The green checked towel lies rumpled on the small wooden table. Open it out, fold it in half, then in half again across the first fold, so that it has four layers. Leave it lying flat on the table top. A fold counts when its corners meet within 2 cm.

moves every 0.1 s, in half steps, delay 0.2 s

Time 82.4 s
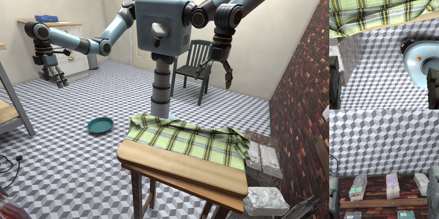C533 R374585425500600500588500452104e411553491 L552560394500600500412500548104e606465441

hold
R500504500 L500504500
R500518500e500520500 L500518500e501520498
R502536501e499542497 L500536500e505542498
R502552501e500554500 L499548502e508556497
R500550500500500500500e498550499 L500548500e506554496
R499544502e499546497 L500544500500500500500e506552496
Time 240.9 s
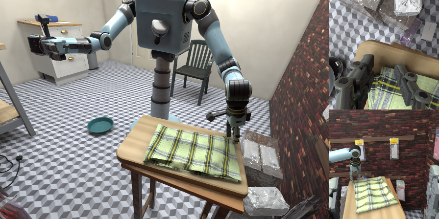C533 R428534387587491451451500413104e414544487 L580608369527596507496509400030e586559442

L499502502
L499502502
L500502500
L500502500
hold
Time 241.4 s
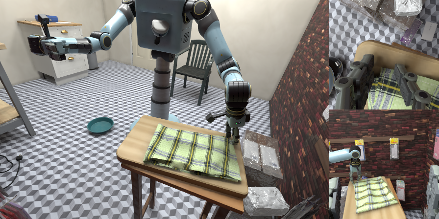C533 R428534387587491451451500413104e414544487 L580609369527596507496508400030e585559442

L500500500
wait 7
L501502503
hold
hold
hold
L500502500
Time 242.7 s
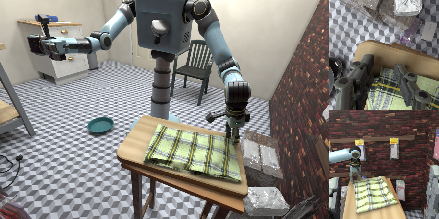C533 R428534387587491451451500413104e414544487 L580609369526596507496508400030e585559442

L501502498500498500496
hold
L501502498503502499495
L501502498503504499500
L501502498502506501495
L501502498504506502500
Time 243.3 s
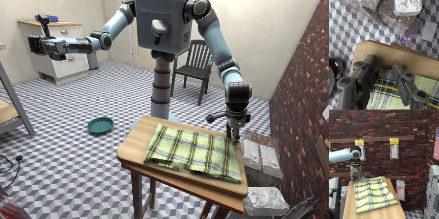C533 R428534387587491451451500413104e414544487 L580609368527596508495509401023e584559441

L502500496504506502500
hold
L500500500500502500500
hold
L500502500500500500496
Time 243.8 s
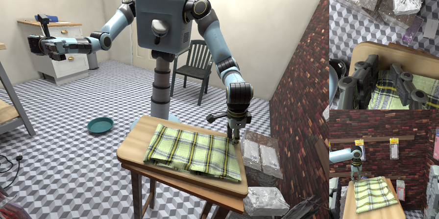C533 R429534387587491451451500413104e414544487 L580609368526596508491511401018e584559440

hold
hold
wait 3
L499496502
L499492502500500500510
L504488502
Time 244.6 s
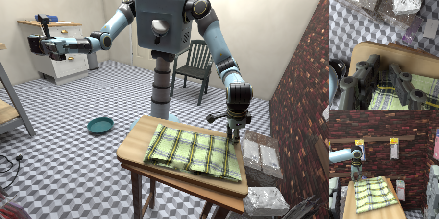C533 R428534387587491451451500413104e414544487 L580609368526596508491511401014e584559440

L505482504
L502468505
L501460503
L502472501
L500490500
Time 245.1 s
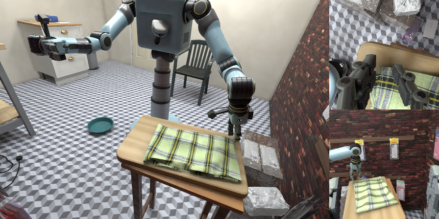C533 R428534387587491451451500413104e414544487 L581602368526596508491511401024e587557440

hold
hold
L499500502497516497500
L499500502494532493500
L499500502493536491500
